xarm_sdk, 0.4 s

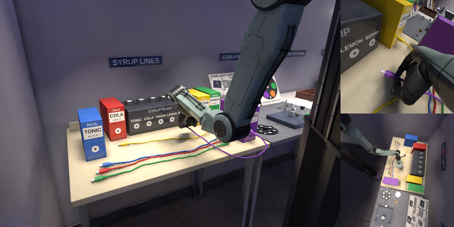R 381 -467 903, 22 -12 -97, -63 -77 -5, 1, tips 22 42 129, 24 69 132, 8 54 76, -14 52 67. Base. Camera 193 595 1364, 24 -91 -33, -97 -25 -1
arm.set_servo_cartesian([380.7, -467.0, 903.3, -177.2, -14.4, -40.1])
arm.set_gripper_position(7)
arm.move_thumb(22.2, 41.9, 128.7)
arm.move_index(24.0, 69.4, 132.2)
arm.move_middle(8.3, 54.3, 75.8)
arm.move_ring(-13.6, 52.2, 67.3)
base.move(0.0, 0.0, 0.0)

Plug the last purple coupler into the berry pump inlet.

arm.set_servo_cartesian([372.0, -538.7, 902.1, -177.6, -11.6, -60.8])
arm.set_gripper_position(0)
arm.move_thumb(24.8, 61.8, 117.6)
arm.move_index(28.2, 48.9, 118.7)
arm.move_middle(8.4, 53.5, 76.4)
arm.move_ring(-13.6, 52.2, 67.4)
